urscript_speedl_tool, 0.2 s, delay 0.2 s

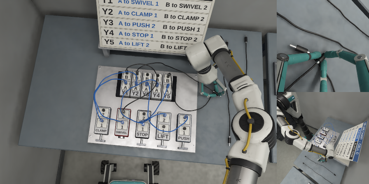R 350 1070 265, 48 83 -29, -14 -25 -96, 10, tips 0 -11 198, 9 5 198, -10 8 198. Base. Camera 1083, -1 97 24, 100 1 0

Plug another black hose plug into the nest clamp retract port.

speedl(in_tool([0.017, 0.028, -0.041, -0.04, -0.01, 0.02]), a=5)
rq_move(255)
set_thumb([0.000, -0.007, 0.004])
set_index([0.007, 0.007, 0.002])
set_middle([-0.006, -0.004, 0.004])
set_base([0.000, 0.000, 0.00])
